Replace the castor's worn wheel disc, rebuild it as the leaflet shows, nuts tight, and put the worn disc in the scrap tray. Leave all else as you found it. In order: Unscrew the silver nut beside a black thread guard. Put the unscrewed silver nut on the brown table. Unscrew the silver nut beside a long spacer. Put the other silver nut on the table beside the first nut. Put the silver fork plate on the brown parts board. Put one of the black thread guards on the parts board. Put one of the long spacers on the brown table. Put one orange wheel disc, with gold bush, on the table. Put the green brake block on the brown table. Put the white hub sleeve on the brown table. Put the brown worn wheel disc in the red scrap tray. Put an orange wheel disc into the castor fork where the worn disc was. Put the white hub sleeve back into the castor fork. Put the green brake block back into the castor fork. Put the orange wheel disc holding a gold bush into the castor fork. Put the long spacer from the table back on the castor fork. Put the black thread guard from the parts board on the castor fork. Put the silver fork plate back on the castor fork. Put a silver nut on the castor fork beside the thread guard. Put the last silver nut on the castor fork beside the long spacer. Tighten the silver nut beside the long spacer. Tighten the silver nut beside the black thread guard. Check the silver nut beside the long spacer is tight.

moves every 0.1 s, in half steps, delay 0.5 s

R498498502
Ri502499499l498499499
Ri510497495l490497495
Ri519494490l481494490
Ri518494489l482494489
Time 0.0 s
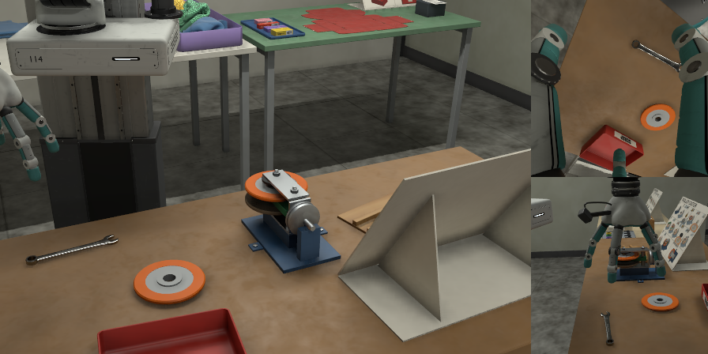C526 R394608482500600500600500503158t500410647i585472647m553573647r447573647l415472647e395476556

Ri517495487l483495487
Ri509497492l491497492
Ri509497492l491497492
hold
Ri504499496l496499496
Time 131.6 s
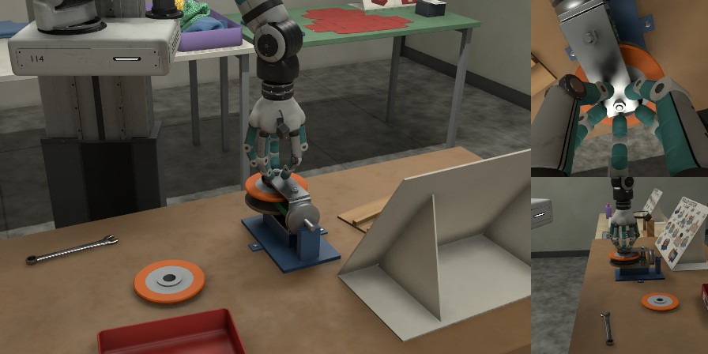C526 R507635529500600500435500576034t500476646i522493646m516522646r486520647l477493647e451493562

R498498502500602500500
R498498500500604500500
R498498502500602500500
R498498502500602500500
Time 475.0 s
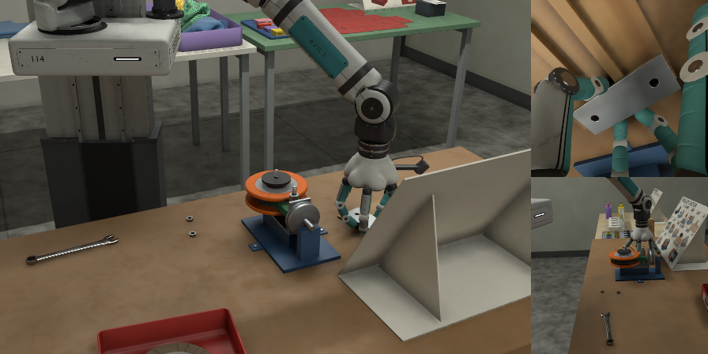C526 R553662526500600500421500438041t500468646i601467639m515522646r485523646l401468640e476540559

R498488502i501500499l503501501
R498488502
R498486502
R497482504
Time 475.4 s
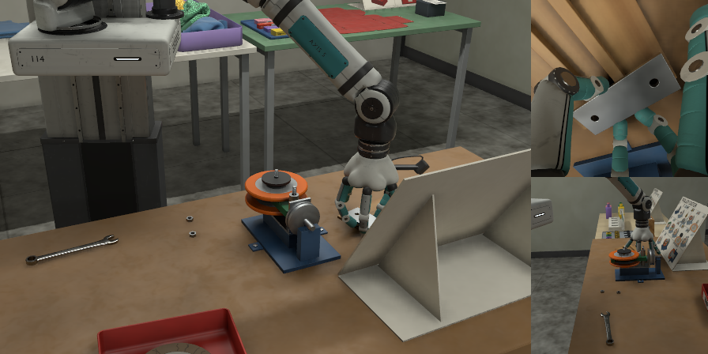C526 R553662526500600500421500438041t500468646i599468641m515522646r485522646l407470644e476540559

R497480504
R497480504
R498476502498496500500m497487494r503487495l501500501
R498474502500492500500
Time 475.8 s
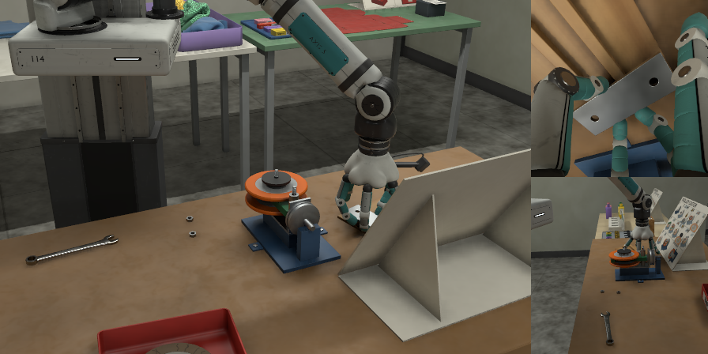C526 R553660526500600500421500438041t500468646i595469643m515522646r485522646l410471645e476538559

R498470502500490500500
R498470502500488500500
R498468502500484500500
R498468502500480500500
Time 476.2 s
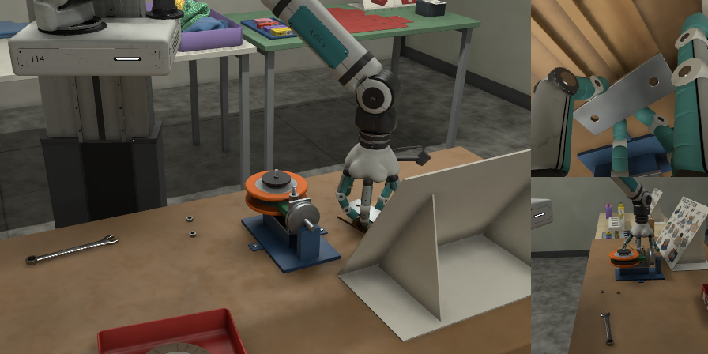C526 R553656526500600500422500437041t500468646i595469643m515522646r485522646l410471645e475535560

R498466502500476500500
R497468504500472500500
R497468504500470500500
R498468502500466500500
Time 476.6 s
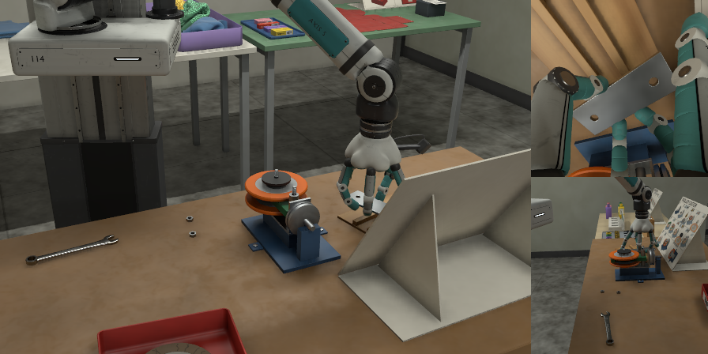C526 R553650526500600500428500430041t500467646i595469643m515521646r484522646l411471645e474531560

R498468502500464500500m498487494r502488495
R498468502500464500500
R495470503500464500500
R496470501500464500500
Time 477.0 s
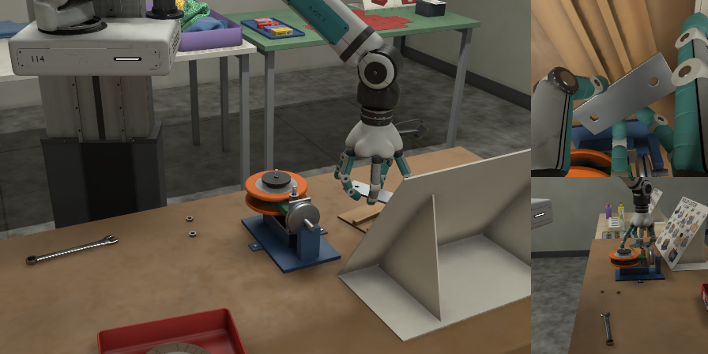C526 R553644526500600500444500417041t500467646i595469643m515521646r484522646l411471646e473527561

R496470501500464500500
R496470501500464500500
R496470501500464500500
R492470501500464500500
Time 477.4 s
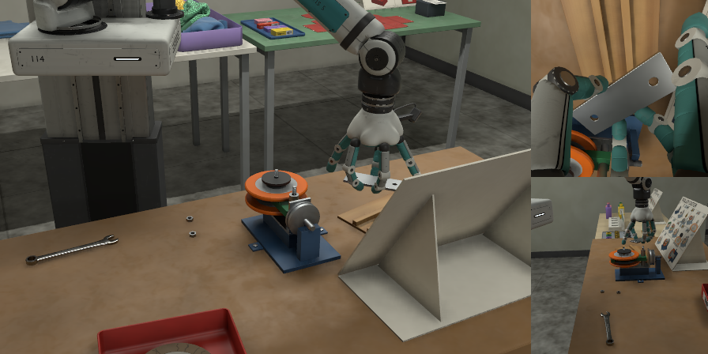C526 R553638526500600500468500405041t500467646i595469643m516521646r484521646l411471646e472523561

R486472502500464500500t500517493m499487495r501488496
R482470501500462500500
R480472499500462500500
R478478497500464500500
